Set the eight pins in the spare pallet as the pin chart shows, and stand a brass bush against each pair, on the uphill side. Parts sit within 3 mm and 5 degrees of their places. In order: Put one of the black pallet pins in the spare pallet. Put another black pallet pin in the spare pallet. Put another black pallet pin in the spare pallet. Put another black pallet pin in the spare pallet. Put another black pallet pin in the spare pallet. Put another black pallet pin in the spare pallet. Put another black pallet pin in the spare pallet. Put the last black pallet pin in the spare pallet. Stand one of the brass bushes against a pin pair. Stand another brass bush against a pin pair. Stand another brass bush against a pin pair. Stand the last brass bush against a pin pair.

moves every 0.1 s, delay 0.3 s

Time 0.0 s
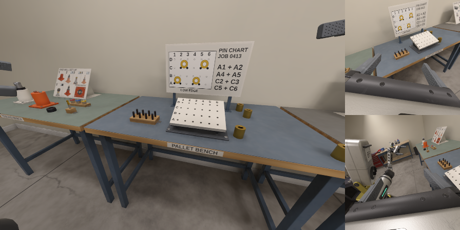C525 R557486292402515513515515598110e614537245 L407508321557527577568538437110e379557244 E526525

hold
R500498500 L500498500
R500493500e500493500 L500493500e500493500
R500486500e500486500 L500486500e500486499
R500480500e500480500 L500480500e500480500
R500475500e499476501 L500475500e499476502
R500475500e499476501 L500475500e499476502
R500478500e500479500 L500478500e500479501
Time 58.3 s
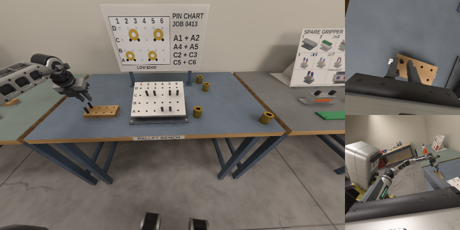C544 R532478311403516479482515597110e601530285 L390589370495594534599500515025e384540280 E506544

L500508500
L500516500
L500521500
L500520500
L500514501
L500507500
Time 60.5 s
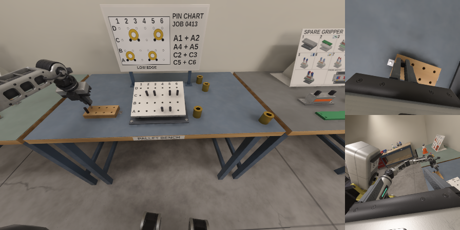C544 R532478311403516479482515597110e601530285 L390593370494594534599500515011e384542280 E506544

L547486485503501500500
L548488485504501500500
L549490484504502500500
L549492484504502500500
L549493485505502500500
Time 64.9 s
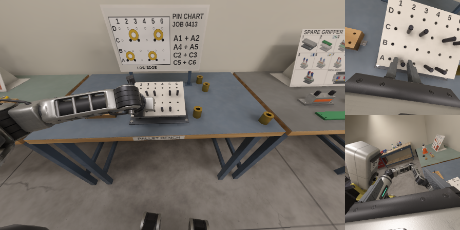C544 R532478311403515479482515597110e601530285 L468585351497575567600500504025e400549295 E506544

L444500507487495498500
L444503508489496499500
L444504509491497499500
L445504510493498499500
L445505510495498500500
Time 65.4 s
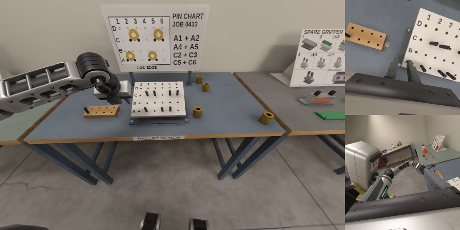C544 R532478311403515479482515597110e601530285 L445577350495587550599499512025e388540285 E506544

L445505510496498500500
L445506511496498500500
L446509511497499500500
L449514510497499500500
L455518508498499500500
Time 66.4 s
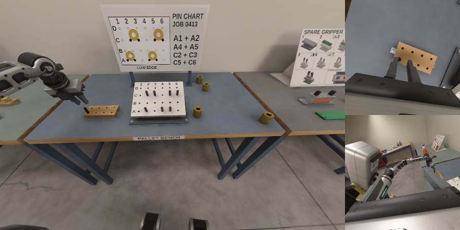C544 R532478311403516479482515597110e601530285 L391587360494594533598500518025e379538271 E506544

hold
hold
L500508500e500498501
L501517500
L500521500
L500520500
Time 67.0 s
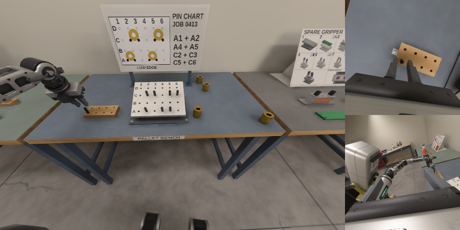C544 R532478311403516479482515597110e601530285 L390589360494594533598500518025e379539271 E506544

L500514500
L500507500
L500502500
hold
L501500500499500500475
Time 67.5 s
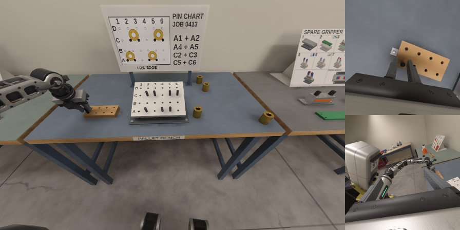C544 R532478311403516479482515597110e601530285 L390599360494594533598500518025e379540272 E506544

hold
hold
hold
L500499500
L500496500
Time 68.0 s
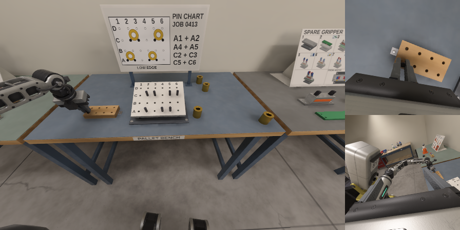C544 R532478311403516479482515597110e601530285 L390599360494594533598500518011e379541272 E506544

L500491500
L500487500
L501483500
L509478498501500500500
L519475496503500500500
L533477492504501501500
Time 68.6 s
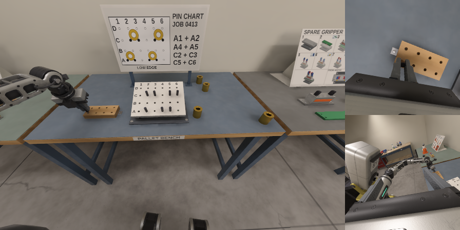C544 R532478311403516479482515597110e601530285 L390596360494594533598500518011e379540272 E506544

L543480490504501501500
L548484489505501500500
L549488489505501500500
L549490490506501500500
L550491490506501500500
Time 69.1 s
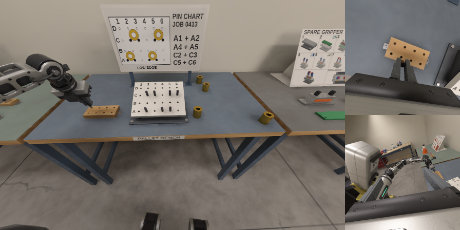C544 R532478311403516479481515597110e601530285 L403584357493592538599500517011e378538271 E506544

L550492490507501500500
L551494491508501500500e512503519
L551497492509502501500
L551500493510502501500
L549506495510502500500
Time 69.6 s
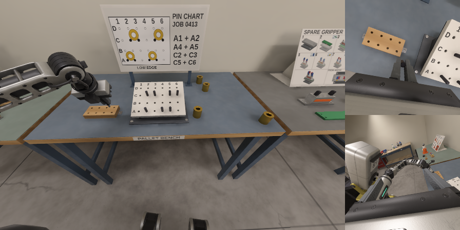C544 R532478311403516479481515597110e601530285 L429579352494587548599499515011e381539276 E506544

L543511499510502500500
L529515502507501500500
L515516504504501500500
L505510503
hold
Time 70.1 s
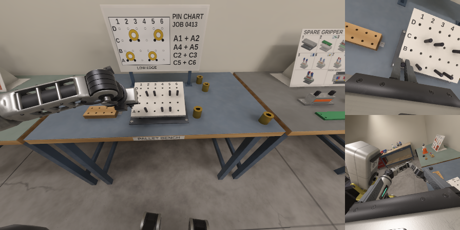C544 R532479311403516479482515597110e601530285 L455580349494577563599497512011e391545288 E506544

hold
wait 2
L500501501
L500503501
L500505502
L500506502
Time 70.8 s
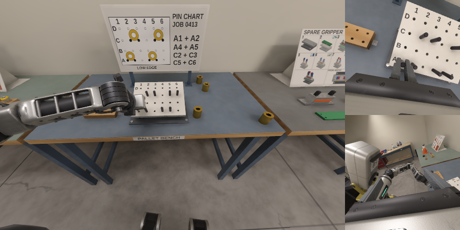C544 R532479311403516479482515597110e601530285 L459585350495575566599497511011e394548290 E506544

L500506502
L499506502
L499506502
L500505502
L500505502
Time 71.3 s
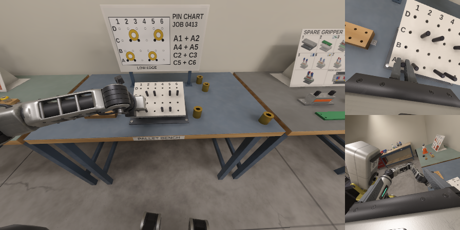C544 R532479311403516479482515597110e601530285 L459587351495575566599497511011e394549290 E506544

L500504502
hold
hold
R501510500499502498460 L500500500500500500514
R502521500499505496460 L500499499
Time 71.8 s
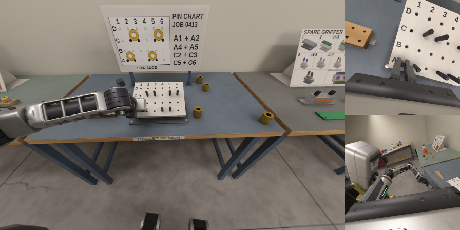C544 R532479311403516479482515597110e601530285 L459590352495575566599497511011e395550290 E506544

R504535501498509493472 L499492496
R505545501497512491500 L497483492e497488500
R505552502496513489500 L490474486497500500500e489482495
R505555503496513489500 L480469482494501501540
R505554504496514489500 L469470479491501500540
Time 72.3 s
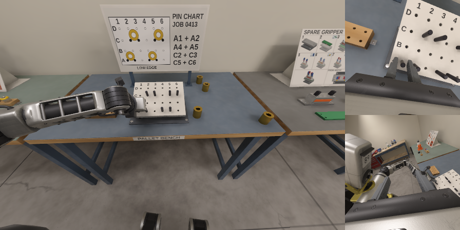C544 R533490311403522488492518598068e606534281 L459588351495575566599497511025e394550289 E506544

R505553505496514488500 L461474478490502500514
R504552507496514488500 L458476479490502500500
R504550509496514489500 L457476480490502500500
R504549511496514489500 L457476480491501501500
R503547512496514488500 L457475481493501501500
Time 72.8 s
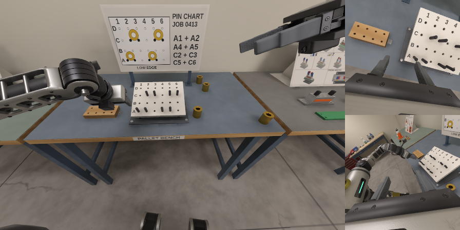C544 R536518313410542510521524595068e617543266 L444573341496583556600499509068e384539281 E506544

R502546513495514488500 L458477482494501500500
R502544515495514489500 L460479484496500500500
R502542517495514489500 L469483487
R501540519495514489500 L479488491
R500538521495514489500 L489495496
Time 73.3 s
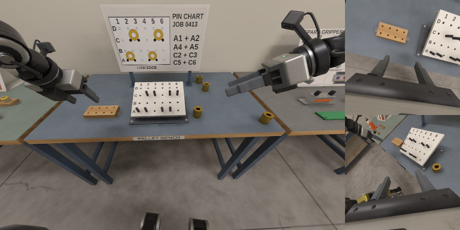C544 R537544319425561527550524583068e621545258 L422560331497589545600500507068e374531261 E506544

R499536524495514489500
R498534527495514488500
R497532529495514488500
R496528531495514489500
R495525534495514489500
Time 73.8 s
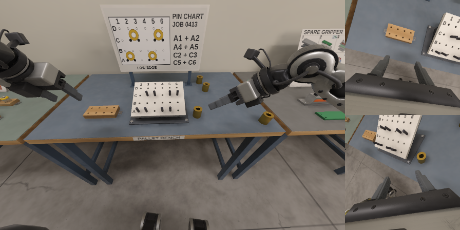C544 R537564331448577537573519565068e617548264 L414556327497590544600500507068e371529251 E506544

R493523538494514489500
R491521540494514490500
R491521540495513490500
R492522536496511492500
R494522524497507495500
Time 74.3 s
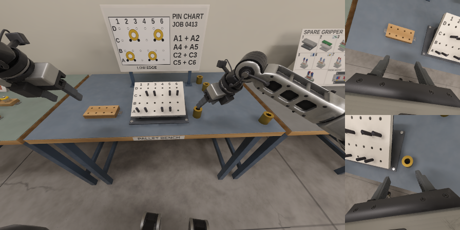C544 R534579349474589538590507543068e603549281 L414556327496590544600500507068e371529251 E506544

R497520510499503498500
R500513502
hold
R500500500500500500500
hold
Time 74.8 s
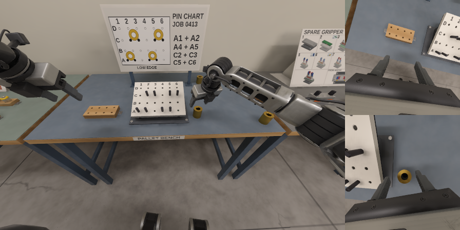C544 R531590362489593536595500530068e587550291 L414556328496590544600500507068e371529251 E506544

hold
R501506500
R501512501
R502516501
R502515501
R501510500
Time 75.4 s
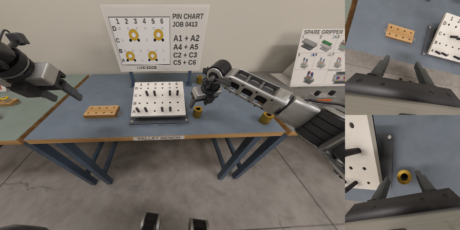C544 R531592362489593536595500530068e587550291 L414556328496590544600500507068e371529251 E506544

R500505500
hold
R500501500
R500500500500500500460
R500500500500500500460
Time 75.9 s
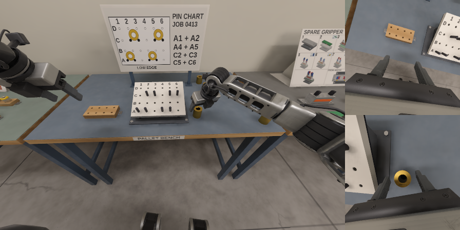C544 R532597362489593536595500530068e587553290 L414556328496590544600500507068e371529251 E506544

R500500500500500500460
R500500500500500500490
R500499500500500500490
R500496500500500500490
R500490500
R497478499501499500500
R492468496502498500500
